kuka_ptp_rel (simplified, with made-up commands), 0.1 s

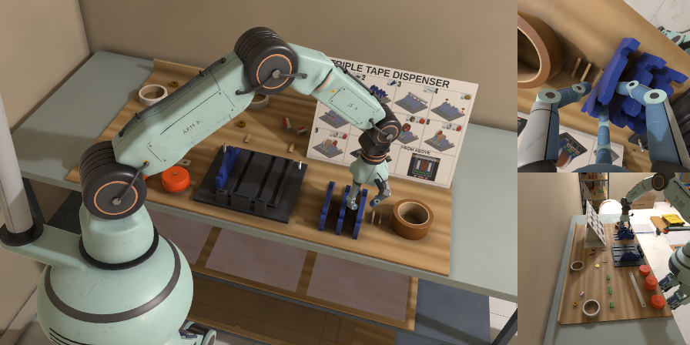R joints 52 47 80 8 48 -149, 349 -470 73, 0 0 -100, -3 100 0, 42, tips 0 -29 147, 25 14 147, -25 14 147. Torso joints 280. Base. Camera -612 -478 1035, 69 21 -69, 32 -95 3

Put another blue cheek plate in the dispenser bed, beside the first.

GRIP(23.2)
SET_thumb({thumb_x 0.0, thumb_y 6.0, thumb_z 0.0})
SET_index({index_x -6.0, index_y -3.0, index_z 0.0})
SET_middle({middle_x 6.0, middle_y -3.0, middle_z 0.0})
